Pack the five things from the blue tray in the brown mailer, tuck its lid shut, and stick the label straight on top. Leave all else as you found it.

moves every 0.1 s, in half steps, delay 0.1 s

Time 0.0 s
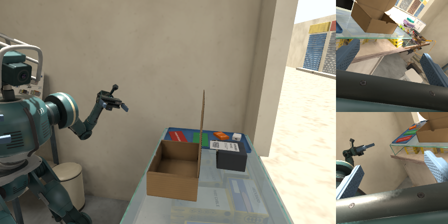C518 R381560396573506568565523428110e319627345 L437579511551507414419470450110e368637567

hold
E500510
E500536
E500566
E500588
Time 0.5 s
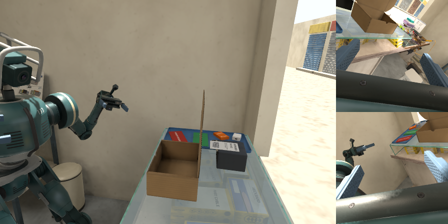C518 R381560396573506568565523428110e319627345 L437579511551507414419470450110e368637567

E500589
E500567
hold
hold
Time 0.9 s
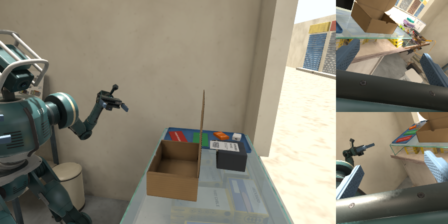C518 R381560396573506568565523428110e319627345 L437579511551507414419470450110e368637567

hold
hold
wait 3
R500496500 L500496500
R500488500e500488500 L500488500e500488500
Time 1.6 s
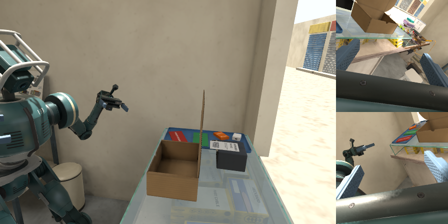C518 R381560396573506568565523428110e319627345 L437579511551507414419470450110e368637567

R500474500e500474502 L500474500e498474499
R500462500e500462502 L500462500e498462499
R500454500e500454498 L500454500e502456501
R500446500e502444491 L500446500e508450508
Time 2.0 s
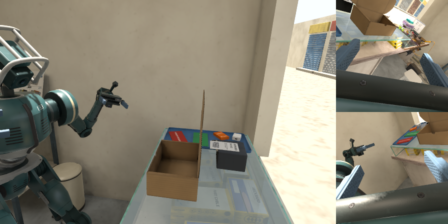C518 R381555396573506568565523428110e319622345 L437573511551506414419470450110e368632567

R500452500e501452496 L500452500e505454505
R500456500e500456498 L500456500e502458501
R500460500e500462502 L500460500e498460499
R500462500e500462502 L500462500e498460499
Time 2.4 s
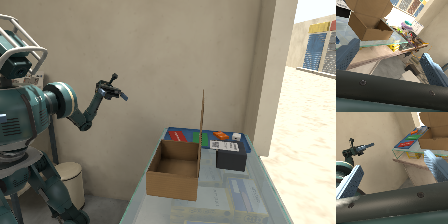C518 R381543396573506568565523428110e319609344 L437561511551507414419470450110e369619568

R500460500e500460500 L500460500e500460498
R500458500e500458500 L500458500e500460500
R500460500e500460502 L500460500e500458498
R500460500e500460500 L500460500e500460500
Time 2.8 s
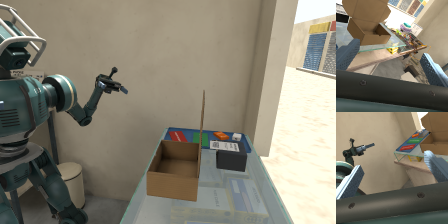C518 R381535396573506568565523428110e319602344 L437554511551507414419470450110e369613568

R500458500e500458498 L500458500e500460500
R500458500e500458500 L500458500e500458500
R500460500e500460502 L500460500e498460499
R500464500e499464504 L500464500e495462497
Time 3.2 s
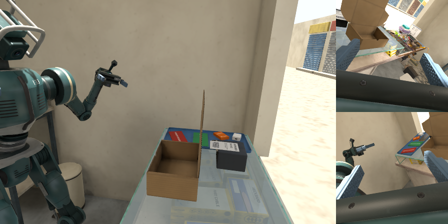C518 R381525396573506568565523428110e319591344 L437544511551507414419470450110e369602568

R500474500e496474509 L500472500e490468492
R500484500e498486509 L500484500e492482494
hold
hold
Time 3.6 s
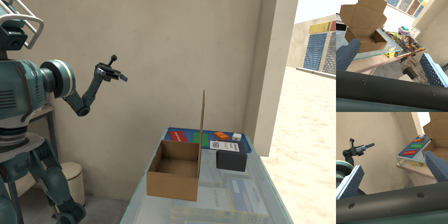C518 R381520396573506568565523428110e319587345 L437539511551507414419470450110e368597567

hold
hold
hold
B503500500
B511502499
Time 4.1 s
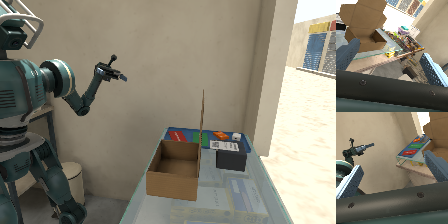C518 R381520396573506568565523428110e319587345 L437539511551507414419470450110e368597567

B522503497
B534505496
B544506495
B552507495
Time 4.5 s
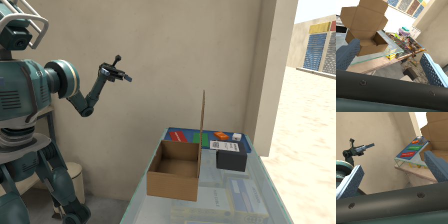C518 R391520392574506567565523427110e330587341 L448539507550506414418470451110e382597562

B558508494
B562509493
B565509493
B565509493
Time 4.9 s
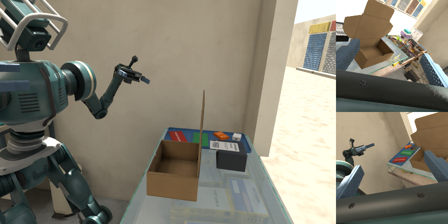C518 R414520383575506566563523426110e353587332 L473539496548506413418470452110e410597553

B562509493
B557508494
B550507495
B542506495
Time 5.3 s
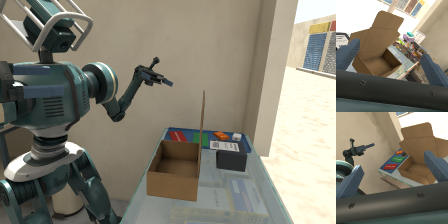C518 R438520372576506565562523425110e375587324 L499539485546507412417470454110e435597543

B532504496
B521503498
B510501499
hold
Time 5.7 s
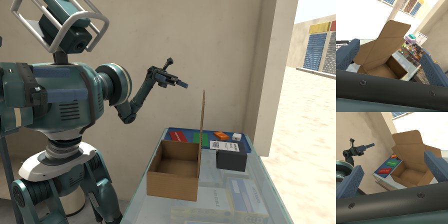C518 R449520367577506564561523424110e383587321 L511539479546507411416470455110e445597539

hold
hold
hold
hold
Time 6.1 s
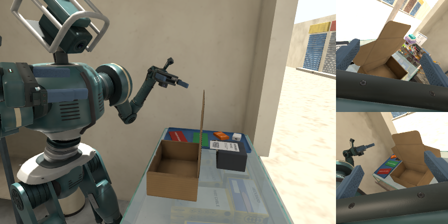C518 R449520367577506564561523424110e383587320 L511539479546507411416470455110e445597539

hold
R507510504497500503485 L505514503504502499500
R519522507492500507470 L512530507508506500495
R535536513484502511500 L523556514514512498500
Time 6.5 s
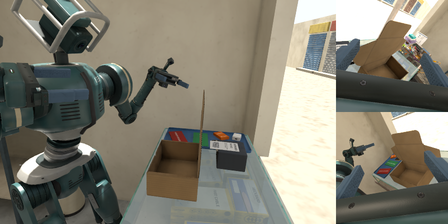C518 R450522368577509564561523424102e383586320 L512541479545508411415471455110e445598538

R548550515479504514467 L531578520520516496495
R556564521474502518500 L536590525522518498500
R561570522473502521470 L537596527525518499500
R562570521473504521500e541466482 L538598529526520497500
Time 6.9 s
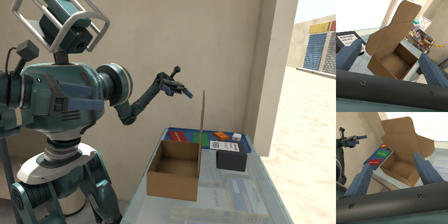C518 R461533372575528560557517420066e385579315 L519557484534520408410479462103e446598538

R562570521473504521473e559472489 L538598529526520497495
R563570523471504521500e574478495 L539598528526518497500
R561570522471504521486 L539596528526520497500
R558564521472504519500 L542592521528520496500
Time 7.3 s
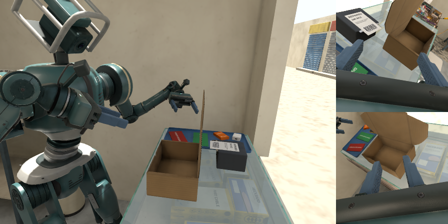C518 R473547376571548551554510416035e395575314 L526576489522534409405486471098e449596540

R551556518476502517500 L545586512528520496496
R537542514483502513500 L550580500528520496500
R524528512488502508500 L554574491528520496500
R512514505 L552564493528520496500
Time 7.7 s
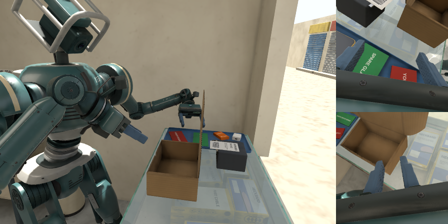C518 R484558380565564541552502414029e409573316 L536595491509552415401494485094e459591542

L549548504530520495496
L541522532530522495500
L529496558528522496500
L521476573528520496500
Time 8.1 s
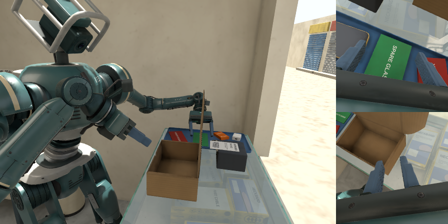C518 R485560381564566538551500414029e412572317 L547605495497570429400498503090e476578545

L516468575526518497500
L511474559518514499500
L507484538512508499503
L503492518
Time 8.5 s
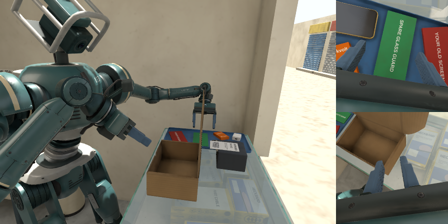C518 R485560381564566538551500414029e411572317 L550599507491580441401499514090e480568547

L500496506502500499496
hold
hold
hold
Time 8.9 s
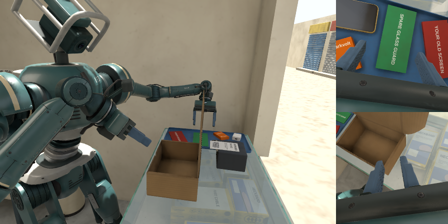C518 R485560381564566538551500414029e411572317 L551598510490582443401499516089e481567547

hold
L493516492
L489532482
L484546475500500500503
L485550471
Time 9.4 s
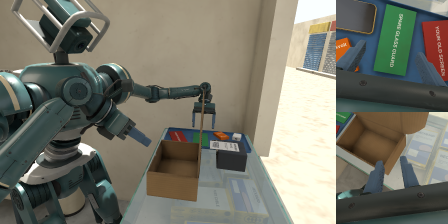C518 R485560381564566538551500414029e411572317 L550601508490582443401499516089e479569547

L488544472500500500496
L493532477
L496524485
L499514488
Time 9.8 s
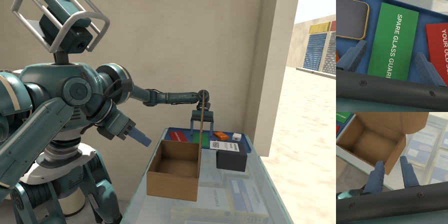C518 R485560381564566538551500414029e411572317 L547611502490582444401499516088e477574546

L498508494
hold
hold
L500500500500500500476
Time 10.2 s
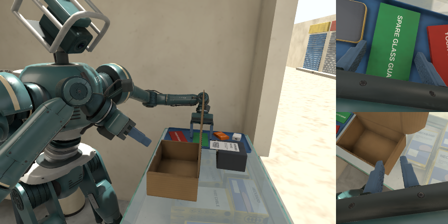C518 R485560381564566538551500414029e412572317 L547613501490582444401499516088e477575546

hold
hold
hold
L500498500
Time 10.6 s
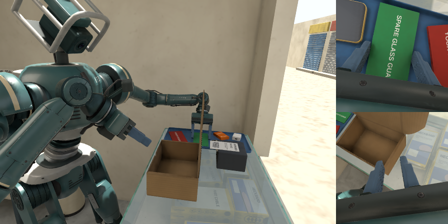C518 R485560381564566538551500414029e411572317 L547613501490582444401499516074e477575546

L501492502
L501482502
L500460500
L500442500
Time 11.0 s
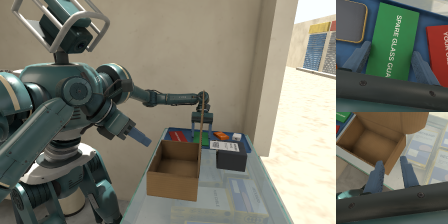C518 R485560381564566538551500414029e411572317 L547610501490582444401499516073e477573546

L500442500
L498456501
L498476501
L500492500
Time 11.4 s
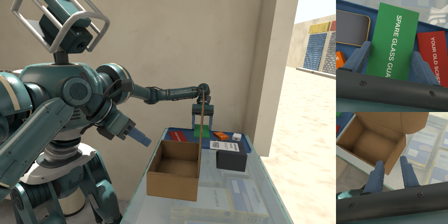C518 R485560381564566538551500414029e411572317 L547600501491582444401499516073e478570547

hold
hold
L490496488
L478490475
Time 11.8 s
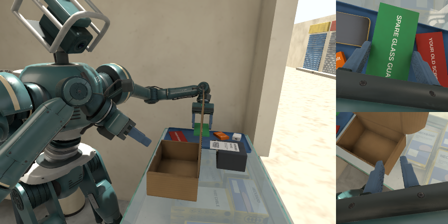C518 R485560381564566538551500414029e411572317 L546599501490582444401499516073e478570547

L460480455
L445472439498502501500
L437466427
L433464422
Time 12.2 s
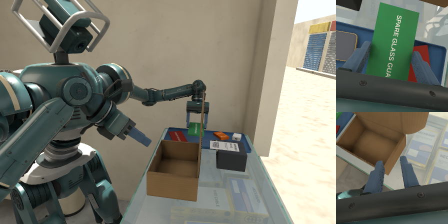C518 R485560381564566538551500414029e411572317 L537594490490582444401500516073e475573548

L431464420
L431466420
L441474419
L452482416
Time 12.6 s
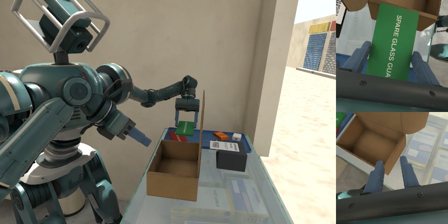C518 R485560381564566538551500414029e412572317 L522587473490582444401500516073e473575547

L468492411
L481500408498502501500e554416501
L489504420e554402499
R500500500 L496506443e541440490
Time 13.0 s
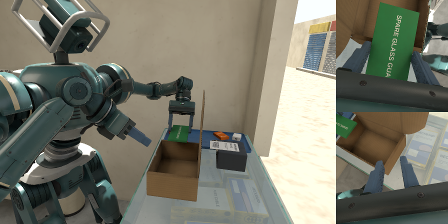C518 R485560381564566538551500414029e412572317 L515586454489582444402499518073e482564548

L500506456e531512476
L502506458
L501508452
L496510430
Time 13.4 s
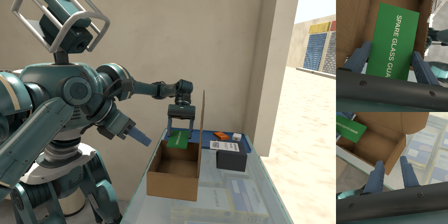C518 R485560381564566538551500414029e412572317 L515587444489582443402499517073e490562543

L492514409
R500500500 L492528409
L495548424
L496572451
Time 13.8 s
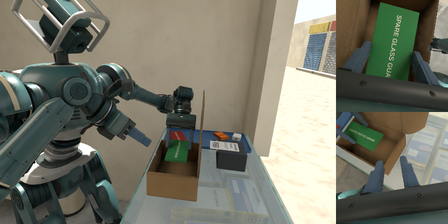C518 R485560381564566538551500414029e412572317 L513592426489582443402499518073e499576525

L498586473
L500582485
L500566492
L499542496
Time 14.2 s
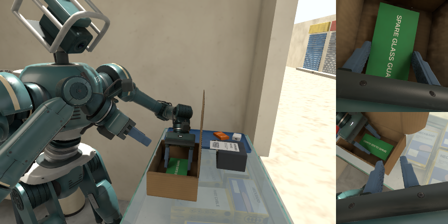C518 R485560381564566538551500414029e412572317 L513609420489582443402499517073e497585520

L498520499
L500508500
hold
hold
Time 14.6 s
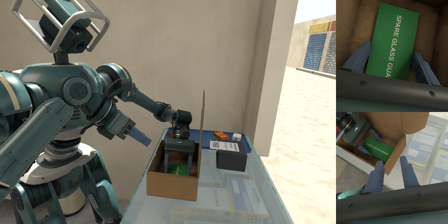C518 R485560381564566538551500414029e412572317 L512613419490582443401499517073e496587520

L500500500500500500516
hold
hold
hold
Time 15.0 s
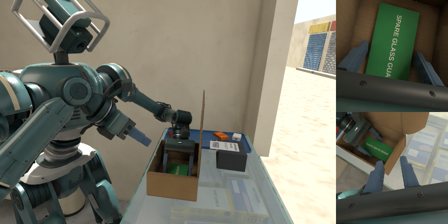C518 R485560381564566538551500414029e412572317 L512613419490582443401499517089e496587520

hold
L499490502
L499476502
L501450510
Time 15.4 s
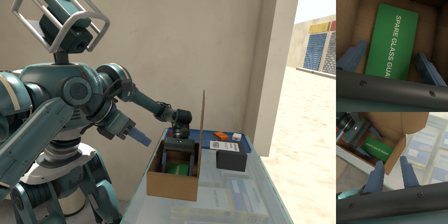C518 R485560381564566538551500414029e412572317 L512612420489582443402499517089e496586520

L502428520500498500503
L504420534500494500500
L508420548500488500496
L511430559501478502500
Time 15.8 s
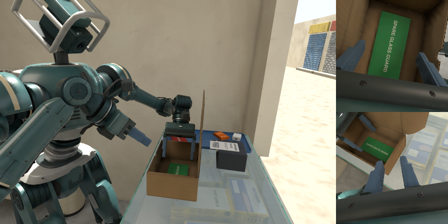C518 R485560381564566538551500414029e412572317 L513595427493582443401500512088e498578526

L513440565501470502500e479446562
L514448571500464500500
L515452573500464500500
L511462559500470500500
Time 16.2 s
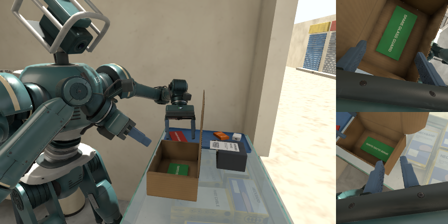C518 R485560381564566539551500414029e412573317 L516584440505582442400499490088e494567537

L507476540500480500503e466436539
L507482529500486500500e476488517
L507484529501486502496e483532505
L507484531500484500495e483552499
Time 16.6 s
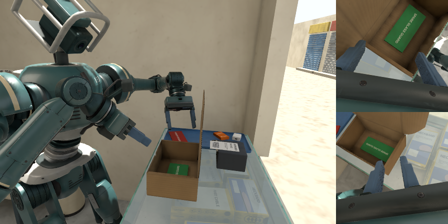C518 R485560381564566538551500414029e412573317 L518578450514582444403499474091e485557547

L511488551500478500500
L514496577502470499500
L517510599502466499500
L519524609502464499500
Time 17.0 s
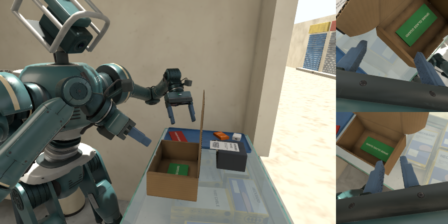C518 R485560381564566538551500414029e412572317 L520576462524582447409499458086e479571546

L521532613500464500500
L519534613501464502503
L518534611502464501500e418528503
L520534605502466499494e427510507
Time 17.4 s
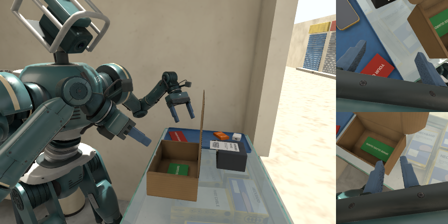C518 R485560381564566539551500414029e412572317 L524583486536581455424498435089e461589543

L538532579502464499500
L559530545502462499500
L579528508502462499500
L592526481502462499500
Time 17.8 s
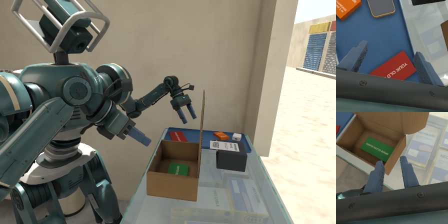C518 R485560381564566538551500414029e412572317 L535590500548582469447499415083e455590544

L601526468500462500500
L606526463500462500500
L601524462499462498503
L596522466499464498500
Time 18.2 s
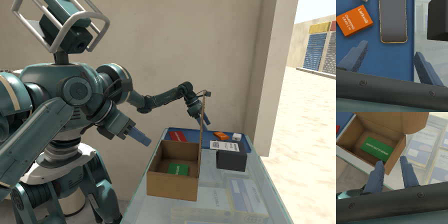C518 R485560381564566538551500414029e412572317 L557596493554582484473499404085e473581544

L574516474501472498500
L549510482501482498496
L526504488499490498500
hold
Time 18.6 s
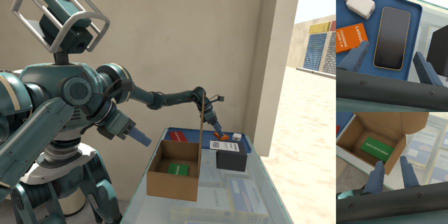C518 R485560381564566538551500414029e412572317 L568599489556582492488499401082e483576541

hold
hold
hold
hold
L510516499500500500504
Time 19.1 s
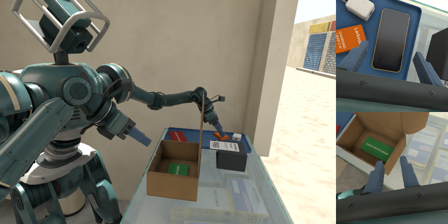C518 R485560381564566538551500414029e412572317 L568598489557582493488499401082e485576540

L520534498
L529548500
L532550503500500500497
L528542502
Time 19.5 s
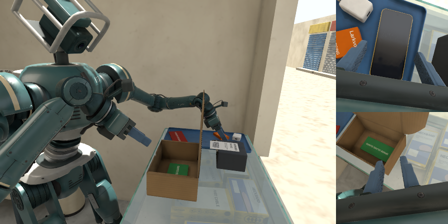C518 R485560381564566538551500414029e412572317 L573606489557582493488499401086e485579538

L521532500
L514522498
L510516497
L506506500
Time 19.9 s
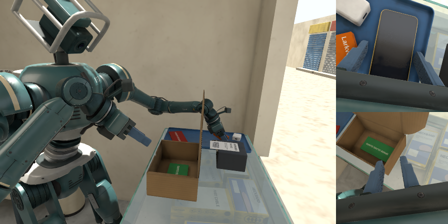C518 R485560381564566538551500414029e412572317 L577613489557582493488499401083e487582535

hold
L500500500
L500500500500500500476
hold
hold
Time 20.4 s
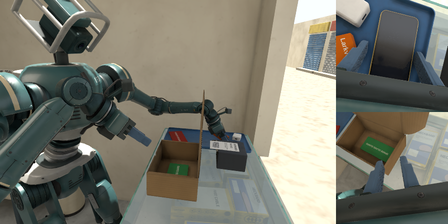C518 R485560381564566538551500414029e412572317 L578613489557582493488499401081e487582534

hold
L500498500
L500492500
L501480502
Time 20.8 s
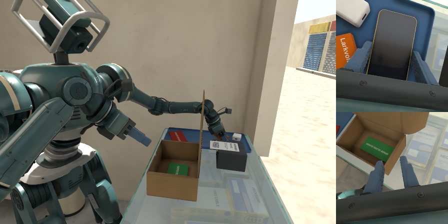C518 R485560381564566538551500414029e412572317 L578613489557582493488499401070e487582534

L501456502
L500438500e513484500
L499440498
L499458498
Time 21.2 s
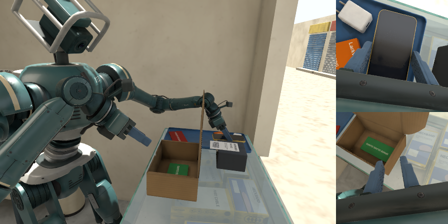C518 R485560381564566538551500414029e412572317 L578602489557582493488499401070e489579535

L500478500
hold
hold
hold
L489496499500504500500
